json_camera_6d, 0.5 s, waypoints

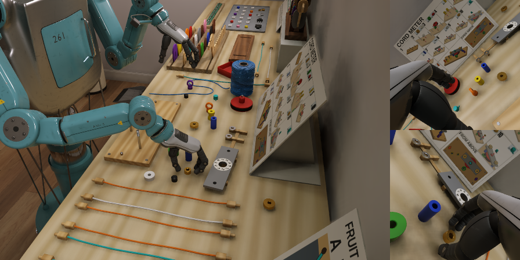R -21 105 916, 1 81 59, 100 0 -2, 36, tips 15 21 125, 21 72 126, 4 72 125. L -59 -230 1097, 1 81 59, -95 -18 26, 96, tips 15 12 123, 21 -106 124, 4 -106 125. Base. Camera 643, -1 -81 -59
{"right": {"position": [-0.021, 0.105, 0.916], "rotation": [0.014, -0.592, 0.806, 1.000, -0.001, -0.019], "gripper": 0.036, "thumb": [0.015, 0.021, 0.125], "index": [0.021, 0.072, 0.126], "middle": [0.004, 0.072, 0.125]}, "left": {"position": [-0.059, -0.230, 1.097], "rotation": [-0.310, 0.564, -0.765, -0.951, -0.175, 0.256], "gripper": 0.096, "thumb": [0.015, 0.012, 0.123], "index": [0.021, -0.106, 0.124], "middle": [0.004, -0.106, 0.125]}, "base": [0.000, 0.000, 0.000]}

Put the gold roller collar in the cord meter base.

{"right": {"position": [-0.022, 0.108, 0.918], "rotation": [0.014, -0.592, 0.806, 1.000, -0.001, -0.018], "gripper": 0.036, "thumb": [0.015, 0.021, 0.125], "index": [0.021, 0.072, 0.126], "middle": [0.004, 0.072, 0.125]}, "left": {"position": [-0.059, -0.230, 1.097], "rotation": [-0.310, 0.564, -0.765, -0.951, -0.175, 0.256], "gripper": 0.096, "thumb": [0.015, 0.012, 0.123], "index": [0.021, -0.106, 0.124], "middle": [0.004, -0.106, 0.125]}, "base": [0.000, 0.000, 0.000]}
